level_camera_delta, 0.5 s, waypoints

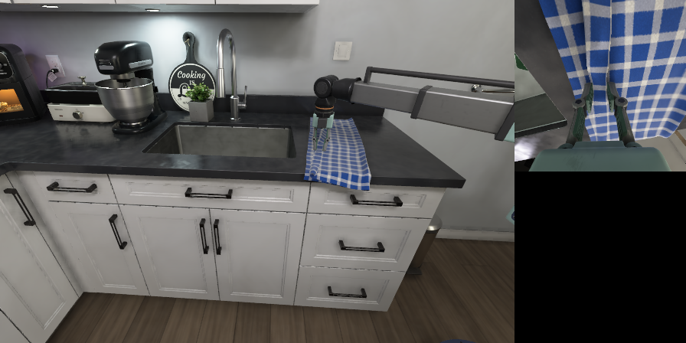R 253 383 874, 4 100 1, 95 -3 -31, 24. Base. Camera 1314, 0 50 87, 100 -1 0

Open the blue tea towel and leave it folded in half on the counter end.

R496497502490500471501 B500500500
